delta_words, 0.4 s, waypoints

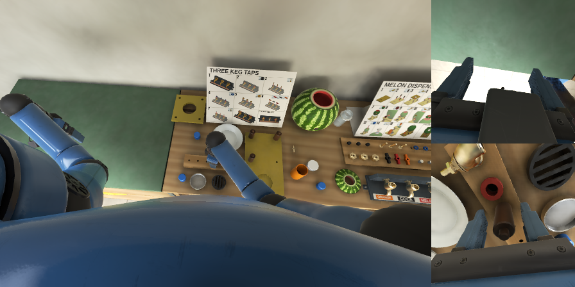R 0 894 307, 0 100 -1, -34 -1 -94, 56. L -601 717 344, 0 100 0, 100 0 -9, 94. Base. Camera 954, 0 91 41, 100 0 0

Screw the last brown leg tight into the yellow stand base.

R close 33 L right 0 B500500500
